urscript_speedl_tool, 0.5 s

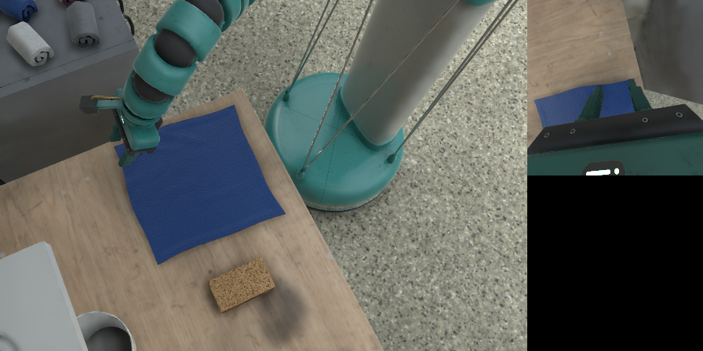R -223 866 364, -42 89 -17, -40 -1 92, 45. Camera 938, 5 94 34, 100 -6 0

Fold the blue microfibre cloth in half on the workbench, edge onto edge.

speedl(in_tool([-0.018, 0.009, 0.042, 0.01, -0.01, 0.00]), a=5)
rq_move(151)
